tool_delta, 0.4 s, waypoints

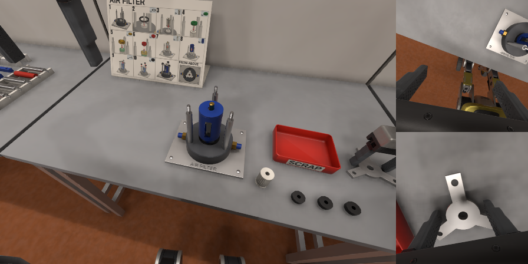R 473 407 227, 0 100 0, 97 0 -23, 70. L -204 108 233, 0 100 0, 100 0 -9, 110. Base. Head 5 50. Camera 422, 0 77 64, 100 0 0

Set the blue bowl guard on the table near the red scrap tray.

R497473351 B500500500 E500499
